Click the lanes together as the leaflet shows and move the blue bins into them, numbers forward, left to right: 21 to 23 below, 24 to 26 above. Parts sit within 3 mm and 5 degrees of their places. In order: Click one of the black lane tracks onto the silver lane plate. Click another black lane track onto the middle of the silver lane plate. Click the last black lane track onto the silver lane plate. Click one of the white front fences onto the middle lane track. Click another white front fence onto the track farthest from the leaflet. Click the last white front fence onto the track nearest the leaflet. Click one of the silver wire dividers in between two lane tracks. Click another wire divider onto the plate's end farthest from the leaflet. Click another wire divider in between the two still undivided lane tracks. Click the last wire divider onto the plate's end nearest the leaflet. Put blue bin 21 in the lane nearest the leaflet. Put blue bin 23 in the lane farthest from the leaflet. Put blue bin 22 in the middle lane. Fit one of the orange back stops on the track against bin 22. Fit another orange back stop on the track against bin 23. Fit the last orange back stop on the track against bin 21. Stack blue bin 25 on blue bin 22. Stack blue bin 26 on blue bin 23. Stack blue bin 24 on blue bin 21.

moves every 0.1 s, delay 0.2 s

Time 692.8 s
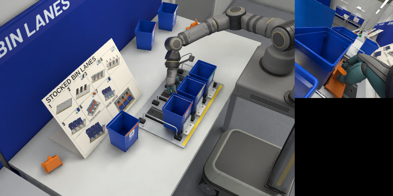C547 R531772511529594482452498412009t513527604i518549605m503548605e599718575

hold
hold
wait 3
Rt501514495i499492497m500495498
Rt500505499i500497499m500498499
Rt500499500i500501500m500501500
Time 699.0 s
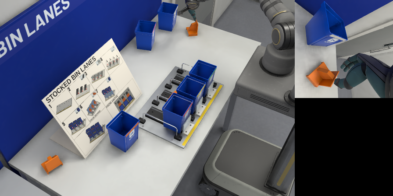C547 R562761642534594505486500599032t513517604i518561605m503562605e620689586

R500532500
R500530500
R500525500e498516501
R500516500
hold
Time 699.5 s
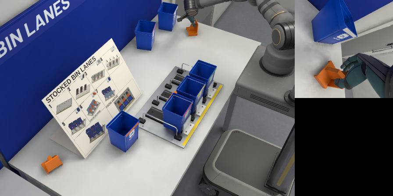C547 R561772642534594505486500599032t513517604i518561605m503562605e618694586

R501503500
hold
hold
hold
Rt500505500i499496500m500495500
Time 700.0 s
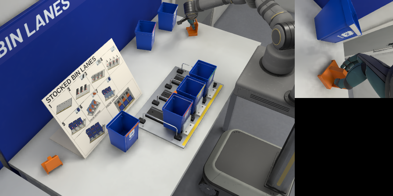C547 R562775642534594505486500599032t513517604i518561605m503562605e617697586

hold
Rm500495500
Rt500504500i500496500m500495500
Rm500495500
Rt499503500i500497500m500495500
Rt499503500i500496500m500495500
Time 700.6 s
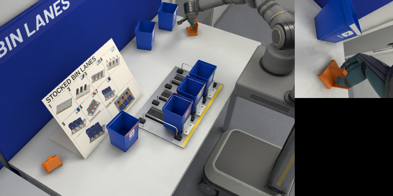C547 R562775642534594505486500599021t513522604i517556605m503555605e617697586

Rt500503500m500495500
Rt500504500i500496500m500495500
Rt500504500i500496500
R500496500t500499500i500496500m500500499
R500490500t500501500i500501500m500498499
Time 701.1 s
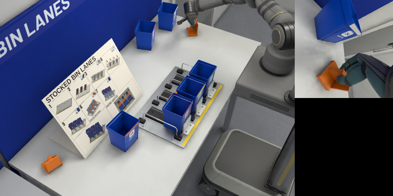C547 R562775642534594505486500599012t513525604i517551605m503549606e617697586

R500481500t501509497i500497498m500496498
R500473500t502518495i500493497m500493498
R500474500t502521492i499488495m501493497
R500482500t501519493m501492497
R500491500m501491496
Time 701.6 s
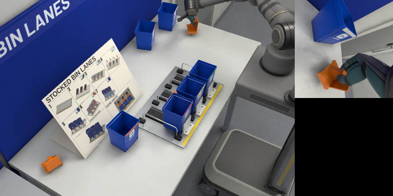C547 R562770642534594505486500599009t513527604i518550605m503548606e618694586

hold
Ri500488496
hold
R501498500
R506488501500501500500
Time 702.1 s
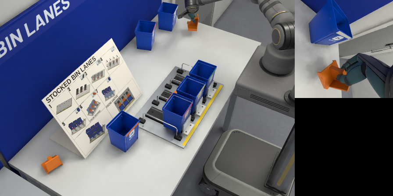C547 R562766642534594505486500599008t513528604i516550605m504548606e619691586

R514476501500503500500
R530467503500507500500e524478501
R544464503499511499500e533474500
R556466505499514498500e538473498
R561468505499515498500e539473496
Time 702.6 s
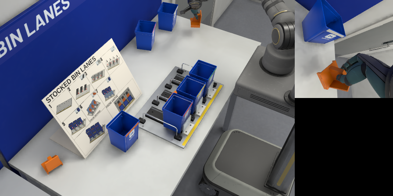C547 R567759642534594504490500600008t513528604i517550605m504548606e622687586

R561472505499515498500e537475494
R555476504499514498500e532479493
R538483503
R521490501
hold
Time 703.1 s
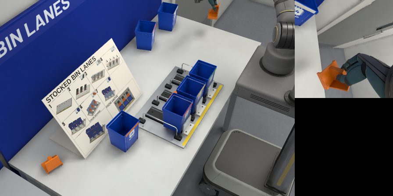C547 R590748644536593496509501600008t513528604i517549605m504548606e637677585

hold
hold
Rt499518493m500492496
B500502500
B501507500
R499500500 B501515500
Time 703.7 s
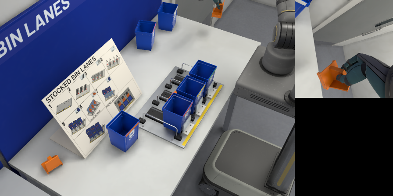C547 R593746644536593495512501599008t513528604i517549605m504548606e640675584

B502524500
B503532500
B504539499
B505546499
B505553499
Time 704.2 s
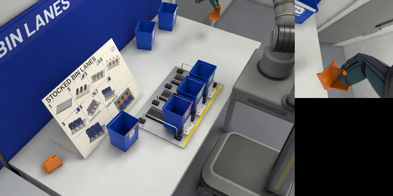C547 R588746637536593495512501599008t512528604i517549605m503548606e635675576

B506559500
B506564500
B506568499
B507571499
B507573499
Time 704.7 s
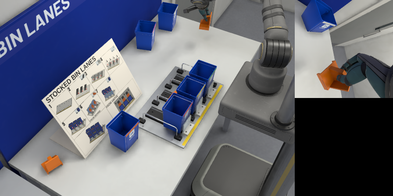C547 R571746614536593494512501599008t512528604i517549605m503548606e618675554

B507574499
B507574499
B507574499
B507572499
B507569499
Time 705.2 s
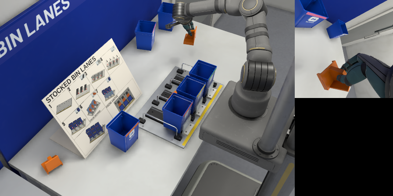C547 R549746584536593494512501599008t512528604i517549605m503548606e596675523

B506566500
B506562500
B505556499
B505550499
B504543499
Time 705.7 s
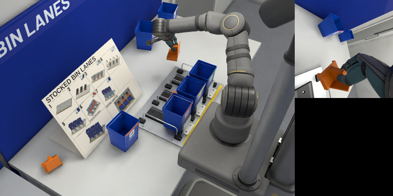C547 R528746556536593494513501599008t512528604i517549605m503548606e575675495

B504536500
B503528500
B502520500
B501512500
hold
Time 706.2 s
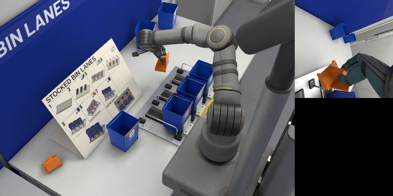C547 R516746539536593494513501599008t512528604i517549605m503548606e562675478

hold
hold
hold
hold
R510494501500502500500
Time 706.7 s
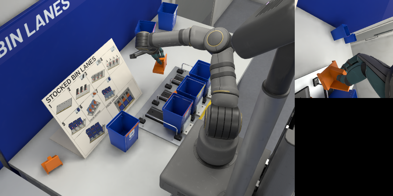C547 R514746537536593494513501599008t512528604i517549605m503548606e560675476

R522490502500505499500
R538496503499509499500
R549508503499512499500
R557523504499514499500e525505499
R558532504499514498500e524511502
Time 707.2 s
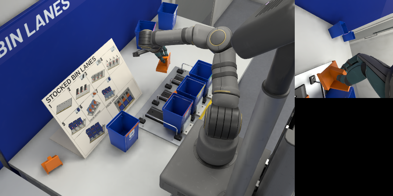C547 R519744537536593493517501599008t512528604i517549605m503548606e563673474

R552541504499513498500
R543546503499511499500
R530547502499508499500
R518542501
R508529500
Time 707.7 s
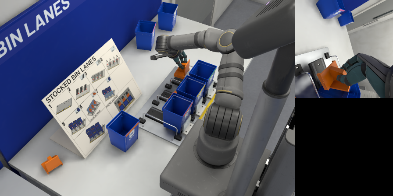C547 R541757538536592485535502594008t512528604i517549605m503548606e571677475

Re502510503
hold
hold
R499500500
hold
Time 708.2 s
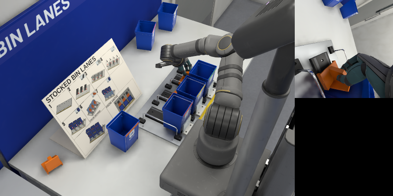C547 R545768538536592483538503592008t512528604i517549605m503548606e572682477

R501500501500501502500
R505501503498503504500
R507502504496503506500
R507505504494503506500
R504505503494501505500
R501505501
